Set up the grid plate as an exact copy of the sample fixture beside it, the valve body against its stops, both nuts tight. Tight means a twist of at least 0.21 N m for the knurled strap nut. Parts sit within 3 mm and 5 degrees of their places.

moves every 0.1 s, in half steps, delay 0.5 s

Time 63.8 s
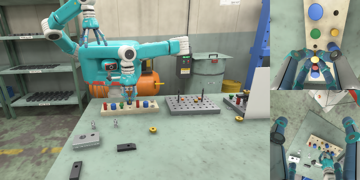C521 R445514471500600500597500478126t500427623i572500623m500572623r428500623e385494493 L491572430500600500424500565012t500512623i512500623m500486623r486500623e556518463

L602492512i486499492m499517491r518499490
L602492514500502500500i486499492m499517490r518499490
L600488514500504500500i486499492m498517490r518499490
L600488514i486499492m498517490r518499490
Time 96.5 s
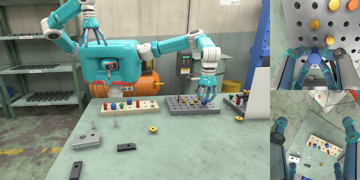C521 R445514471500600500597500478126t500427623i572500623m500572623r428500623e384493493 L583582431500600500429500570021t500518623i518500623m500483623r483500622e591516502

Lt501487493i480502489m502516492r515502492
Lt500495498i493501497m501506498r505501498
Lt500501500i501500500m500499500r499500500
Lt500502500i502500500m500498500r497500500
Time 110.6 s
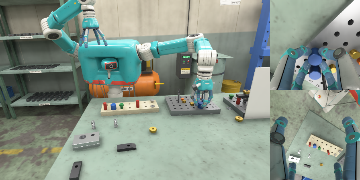C521 R445514471500600500597500478126t500427623i572500623m500572623r428500623e384493493 L576583423500600500400500499026t500520623i519500623m500481623r480500623e588520494

hold
hold
hold
hold
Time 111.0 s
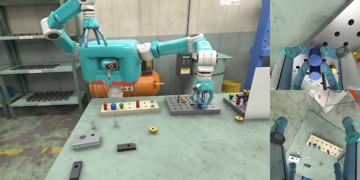C521 R445514471500600500597500478126t500427623i572500623m500572623r428500623e384493493 L575583423500600500400500499034t500524623i524500623m500476623r476500623e588520494

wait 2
L500484502
L500468502
L498450502
L498438502
L494426502
L486422502
L458444504500508500500
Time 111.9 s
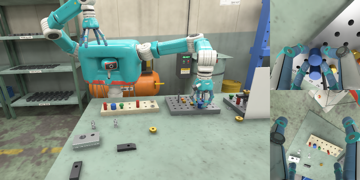C521 R445514471500600500597500478126t500427623i572500623m500572623r428500623e384493493 L576581423500600500400500499035t500524623i524500623m500476623r476500623e588520494

L428476506500516500500
L410494506500520500500
L404500504500520500500
L404502504500518500500e480502468
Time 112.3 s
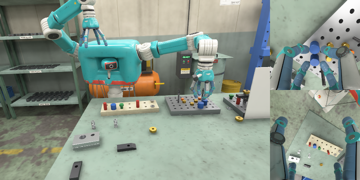C521 R445514471500600500597500478126t500427623i572500623m500572623r428500623e384493493 L574568423500600500400500499035t500524623i524500623m500476623r476500623e587517494

L402502506500518500500
L404500506500520500500
L404500506500520500500
L402498508500518500500
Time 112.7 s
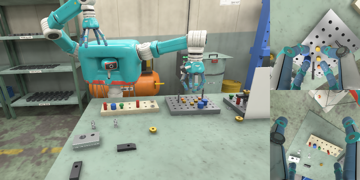C521 R445514471500600500597500478126t500427623i572500623m500572623r428500623e384493493 L556563424500600500401500513035t500524623i524500623m500476623r476500623e585517490

L402498510500518502500
L402500508500520502500
L402502506500520500500
L402502508500518500500e442504452
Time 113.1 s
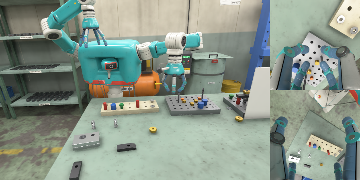C521 R445514471500600500597500478126t500427623i572500623m500572623r428500623e384493493 L535564425501600500404501527035t500524623i524500623m500476623r476500623e579519481

L402500510500518500500e440502456
L402498510500520500500e436504458
L402498508500520502500
L402500506500518502500
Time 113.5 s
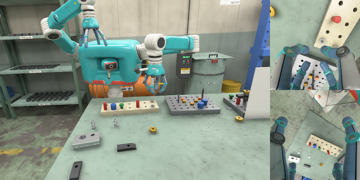C521 R445514471500600500597500478126t500427623i572500623m500572623r428500623e384493493 L513565426501600500409501541035t500524623i524500623m500476623r476500623e569521471

L406502508500518500500
L418508508500518500500
L434514506498514500500
L458530504498508502500
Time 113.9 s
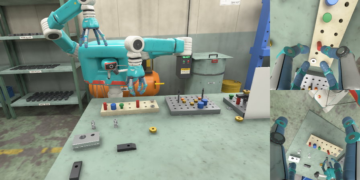C521 R445514471500600500597500478126t500427623i572500623m500572623r428500623e385493493 L492566427500600500415500553035t500524623i524500623m500476623r476500623e555522461

L482544502
L498544502
L500536502500500500500
L500526502
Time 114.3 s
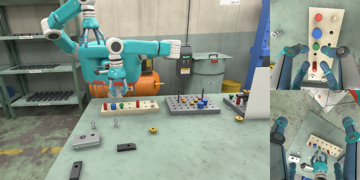C521 R445514471500600500597500478126t500427623i572500623m500572623r428500623e385493493 L475568428501600500422500563035t500524623i524500623m500476623r476500623e540524455

L500522502
L502518500
L500516500
L500508502
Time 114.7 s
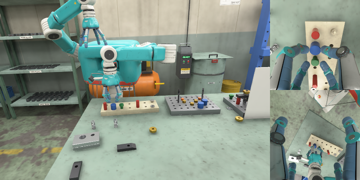C521 R445514471500600500597500478126t500427623i572500623m500572623r428500623e385493493 L471578428500600500424500565035t500524623i524500623m500476623r476500623e539529454

hold
hold
Lt500495500i495500500m500504500r504500500
Lt500494500m500505500
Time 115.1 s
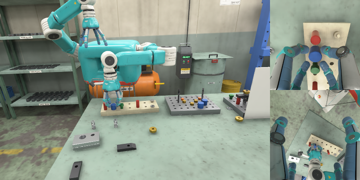C521 R445514471500600500597500478126t500427623i572500623m500572623r428500623e385493493 L471582428500600500424500564035t500524623i524500623m500476623r476500623e539531454

Lt500494500i494500500m500505500r505500500
Lt500494500i494500500m500505500r505500500
Lt500499500i494500500m500505500r505500500
Lt500497499i497500499m500502499r502500499
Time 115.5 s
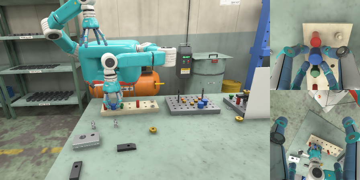C521 R445514471500600500597500478126t500427623i572500623m500572623r428500623e385493493 L471583428500600500424500565031t500522623i523500623m500477623r478500623e539531454

Lt500492496i489500495m500510495r510500495
Lt500485492i481500489m500518490r518500490
Lt500482490i477500486m500523487r523500487
Lt500483491m500522488
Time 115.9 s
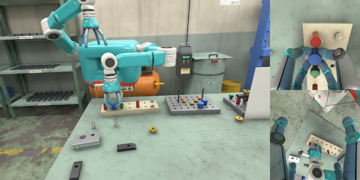C521 R445514471500600500597500478126t500427623i572500623m500572623r428500623e385493493 L471583429500600500424500565024t500518624i518500624m500481624r481500624e539531454

Lt500484492
Li479500488
Lt500485492
hold
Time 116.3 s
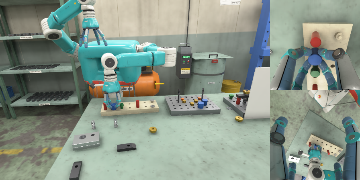C521 R445514471500600500597500478126t500427623i572500623m500572623r428500623e385493493 L471583428500600500424500564021t500516623i516500623m500482623r482500623e539531454

hold
L502486502
L502476502
L500472502
L500470502
L500460500
L500448502
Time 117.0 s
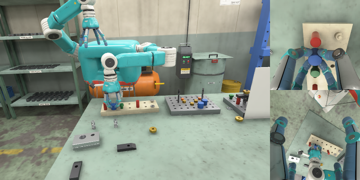C521 R445514471500600500597500478126t500427623i572500623m500572623r428500623e385493493 L471582428500600500424500565021t500516623i516500623m500482623r482500623e539531454

L502434502
L510426502
L530434500500506500500
L554452498500510500500
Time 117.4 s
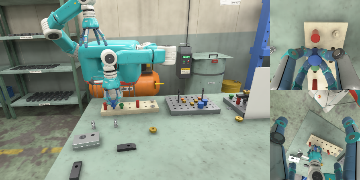C521 R445514471500600500597500478126t500427623i572500623m500572623r428500623e385493493 L471577428500600500424500564021t500516623i516500623m500482623r482500623e539528454

L578472496500512500500m499522487
L590486498500514500500
L598492496500516498500m499522487
L600492494500516498500m499522488e574492540
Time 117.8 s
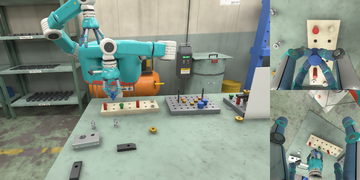C521 R445514471500600500597500478126t500427623i572500623m500572623r428500623e385493493 L473563428500600500424500565021t500516623i516500623m500482623r482500623e540521455

L600492496500516500500m499522488
L598492496500516500500m499522488
L598494496500516500500m499522488
L598494496502516500500m498522488
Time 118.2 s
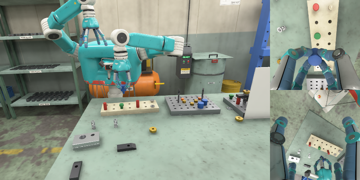C521 R445514471500600500597500478126t500427623i572500623m500572623r428500623e385493493 L493558427500600499432501573021t500516623i516500623m500482622r482500623e555520461

L600492496500516498500m498522488
L598492496500514498500m498522488
L594492496500514500500m498522488
L594492496500516500500m498522488
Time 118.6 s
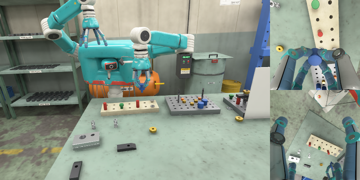C521 R445514471500600500597500478126t500427623i572500623m500572623r428500623e384493493 L511558426500600499440501580021t500516623i516500623m500482623r482500623e569519471

L594490496500516500500m498522488
L592490496500514500500m498522488
L580496496500514498500m498522488
L564506496500512498500i480499489m498522488r523499487
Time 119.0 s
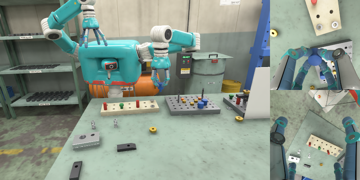C521 R445514471500600500597500478126t500427623i572500623m500572623r428500623e384493493 L533557425500600500450500586021t500516623i516500623m500482623r482500623e579518481

L538522498i480499489m498522488r523499487
L518536502i480499489m498522488r522499487
L506546504i480499489m498522488r522499487
L502548502i480499489m498522488r522499487e504502506
